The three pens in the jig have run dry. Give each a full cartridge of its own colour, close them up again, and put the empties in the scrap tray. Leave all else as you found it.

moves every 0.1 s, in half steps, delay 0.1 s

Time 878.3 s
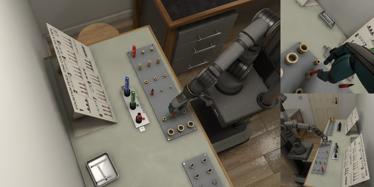C564 R551801379501600501408501462010t513524604i513556605m505536562e629732442

R499520504t500502500i500499500m500500499
R499516504m500500498
Ri500498500
Rt500496501i500501501m500500502
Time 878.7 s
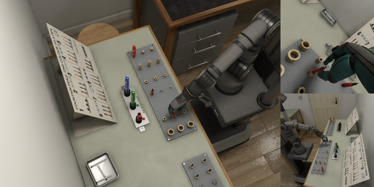C564 R551805380501600501408501462007t513526604i513555604m505537560e629732442

hold
Rm500500502
Rm500500501
hold
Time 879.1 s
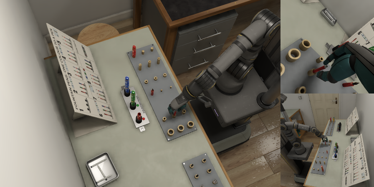C564 R551805380501600501408501462011t513522605i513556605m505536562e629732441

Rt500504500i500498500
Rt500506500i500495500
R500498500t500506500
Rt500505500i500495500
Rt499505500i500495500
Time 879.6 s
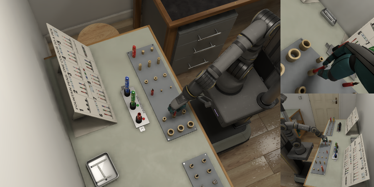C564 R551805380501600501408501462004t513528605i513552605m505536562e629732441

Rt499505500i500495500
Rt500505500i501495500
Rt501503499i501497499
Rt501506497i501494497m500500498
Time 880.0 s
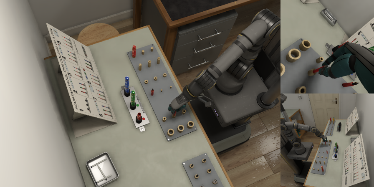C564 R551805380501600501408501462000t512531605i513548606m505536562e629732442

Rm500500497
Rt501508498i501493498
Rm500500497
hold
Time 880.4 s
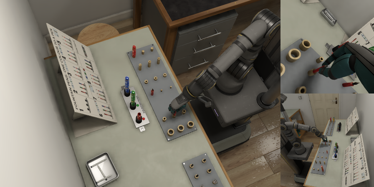C564 R551805380501600501408501462000t513532605i514548605m505537559e629732442

hold
Rt500506498m500500498
hold
hold
R498498499
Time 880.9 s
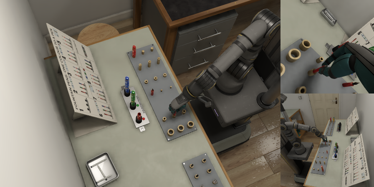C564 R551805380501600501408501462000t513532605i514548606m506537556e629732442

R498494499
R498488499
R498480499
R500472500
